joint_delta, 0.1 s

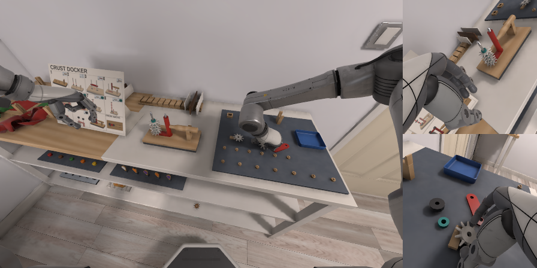R joints 93 53 -108 103 -105 92 0, 565 -287 22, 30 -6 -95, -24 -97 -2, 28, tips 15 20 123, 16 81 124, 7 47 80, -11 44 71. L joints 117 107 -126 107 -55 44 145, 511 407 203, 0 0 -100, -78 62 0, 30, tips 15 -28 135, 26 -74 136, 7 -74 135, -11 -44 71. Torso joints 630. Base. Head 0 46. Camera 136 2 530, 70 0 -72, 0 -100 0

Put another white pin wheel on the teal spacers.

R497498500497498498500499t500500500i500500500m500500500r500500500 L500500500500500500500499t500500500r500500500 B500500500 E500500
